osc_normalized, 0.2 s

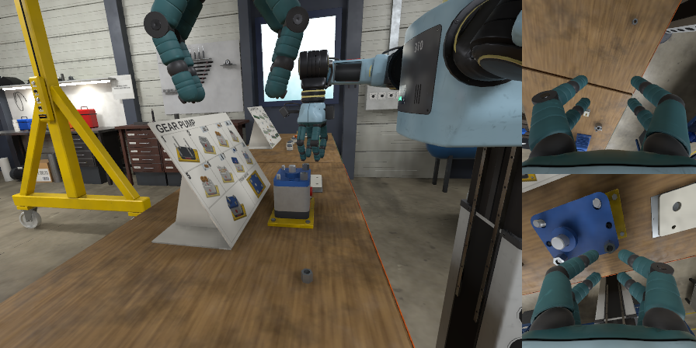R 321 -76 153, 0 0 -100, -26 -96 0, 25, tips 18 -21 131, 19 20 130, -19 20 130, -19 -20 130. L 379 376 310, 0 0 -100, -96 -27 0, 57, tips 18 37 131, 19 -36 131, -19 -37 131, -19 37 131. Base. Camera 305 603 294, 22 -94 -27, -98 -22 -5

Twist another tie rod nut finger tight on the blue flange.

[0.005, -0.001, -0.093, 0.000, 0.000, 0.000, 0.49, 0.000, 0.000, 0.000, 0.000, 0.000, 0.000, 0.000, 0.000, 0.000, 0.000, 0.000, 0.000, 0.000, 0.000, 0.000, 0.000, 0.000, 0.000, -0.04, 0.000, 0.000, 0.000, 0.000, 0.000, 0.000, 0.000, 0.000, 0.000, 0.000, 0.000, 0.000, 0.000, 0.000, 0.000]
